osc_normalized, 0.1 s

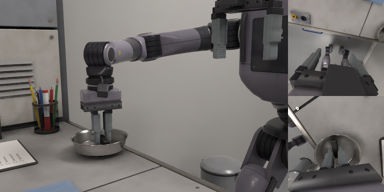R 567 -257 46, 0 0 -100, 96 -27 0, 17. L 460 74 261, 0 0 -100, 0 -100 0, 94. Camera 942 401 278, -61 -78 -17, -79 62 -1

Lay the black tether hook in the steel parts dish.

[0.003, -0.002, -0.011, 0.000, 0.000, 0.000, 0.75, 0.000, 0.000, 0.000, 0.000, 0.000, 0.000, -1.00]
